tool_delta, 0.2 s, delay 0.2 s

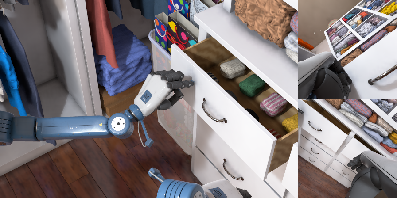R 132 1175 642, 0 100 0, 84 0 55, 136, tips 21 -15 175, 30 148 177, 6 149 178, -18 150 173, -40 147 146. L 101 1255 1205, 81 26 53, -21 97 -14, 0, tips 30 -63 114, 23 -76 179, 8 -62 106, -15 -57 94, -32 -55 85. Camera 2156, -2 74 67, 100 3 0

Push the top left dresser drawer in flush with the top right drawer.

R500500500500500500500 L501498511500500500500t500500500i501506498m500500500r500500500l500500500
